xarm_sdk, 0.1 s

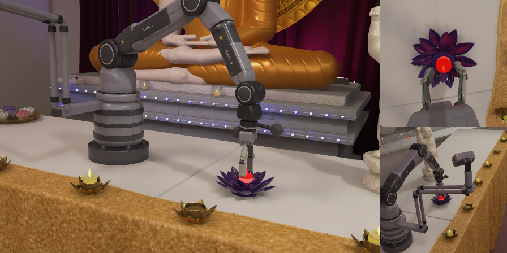R 485 -101 66, 0 0 -100, 0 -100 0, 47. Camera 824 -1109 396, -44 87 -21, 89 45 3
arm.set_servo_cartesian([484.9, -100.8, 65.8, 180.0, -0.1, 0.1])
arm.set_gripper_position(434)

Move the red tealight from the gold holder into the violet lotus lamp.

arm.set_servo_cartesian([484.0, -100.7, 85.0, 180.0, 0.0, 0.1])
arm.set_gripper_position(527)
